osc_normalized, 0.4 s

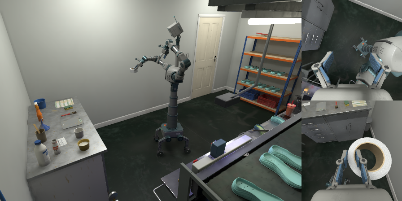R 552 -231 1298, 72 25 -64, 31 -95 -1, 21. L 233 198 1529, 32 -29 -90, -71 -70 -3, 96. Base. Camera 610 2276 1972, -11 -90 -43, -99 12 0

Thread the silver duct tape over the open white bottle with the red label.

[-0.001, 0.002, 0.001, 0.000, 0.000, 0.000, 0.99, 0.000, 0.002, 0.000, 0.000, 0.000, 0.000, -1.00, 0.565, 0.494, 0.254]
